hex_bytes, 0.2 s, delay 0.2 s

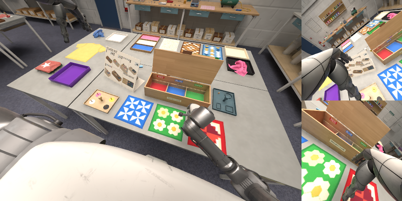R 248 601 303, 0 100 0, 35 0 94, 104, tips 9 -10 133, 25 112 135, 6 113 135, -11 113 131. L -309 186 484, 0 100 0, -34 0 -94, 104, tips 9 10 133, 25 -112 135, 7 -113 135, -11 -113 131. Base. Head 20 54. Camera 744, 0 82 58, 100 0 0

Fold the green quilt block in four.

8008008008008008000008008008008008008008008008008008008007B07D28B57E280C7AB000800800800800800800800800800800800800800800800800800
